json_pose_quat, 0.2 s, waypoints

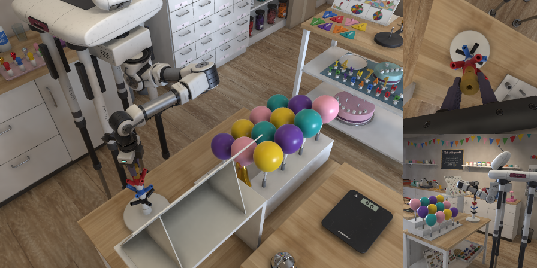R 528 -325 1061, 0 0 -100, -51 86 0, 30. Base. Camera 1250 -767 2004, -47 54 -70, 78 63 -5
{"arm": {"position": [0.528, -0.325, 1.061], "rotation": [0.001, -0.266, 0.964, -0.001], "gripper": 0.030}, "base": [0.000, 0.000, 0.000]}

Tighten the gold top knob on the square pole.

{"arm": {"position": [0.528, -0.326, 1.060], "rotation": [0.000, -0.263, 0.965, -0.001], "gripper": 0.025}}
